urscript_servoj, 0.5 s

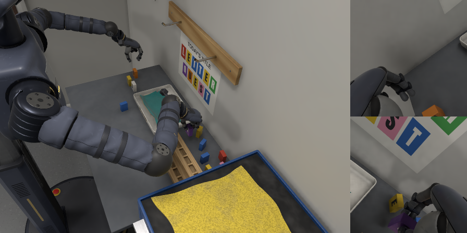R joints 62 29 -87 89 30 -62 70, 597 -84 104, 0 0 -100, 100 7 0, 13, tips 16 33 124, 24 62 125, 7 61 125, -10 41 57, -22 42 52. L joints 17 71 -33 92 56 -41 24, 522 476 121, 0 0 -100, -100 -5 0, 32, tips 15 -23 124, 24 -71 125, 6 -71 126, -10 -40 66, -21 -39 59. Torso joints 744. Base. Camera 179 -794 1011, 30 63 -72, 92 -40 4
servoj([1.0824, 0.5019, -1.5190, 1.5532, 0.5269, -1.0848, 1.2197]) # right
rq_move(220) # right
set_thumb([0.016, 0.033, 0.124]) # right
set_index([0.024, 0.062, 0.125]) # right
set_middle([0.007, 0.061, 0.125]) # right
set_ring([-0.010, 0.041, 0.057]) # right
set_little([-0.022, 0.042, 0.052]) # right
servoj([0.2918, 1.2383, -0.5752, 1.6123, 0.9790, -0.7178, 0.4182]) # left
rq_move(169) # left
set_thumb([0.015, -0.023, 0.124]) # left
set_index([0.024, -0.071, 0.125]) # left
set_middle([0.006, -0.071, 0.126]) # left
set_ring([-0.010, -0.040, 0.066]) # left
set_little([-0.021, -0.039, 0.059]) # left
set_torso([0.744])
set_base([0.000, 0.000, 0.0000])

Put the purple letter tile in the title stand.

servoj([1.0201, 0.6142, -1.5368, 1.8863, 0.4030, -1.2622, 1.3691]) # right
rq_move(255) # right
set_thumb([0.016, 0.047, 0.120]) # right
set_index([0.023, 0.056, 0.123]) # right
set_middle([0.006, 0.053, 0.122]) # right
set_little([-0.022, 0.042, 0.051]) # right
servoj([0.2917, 1.2363, -0.5759, 1.6103, 0.9776, -0.7166, 0.4176]) # left
rq_move(171) # left
set_ring([-0.010, -0.040, 0.065]) # left
set_base([0.000, 0.000, -0.0004])
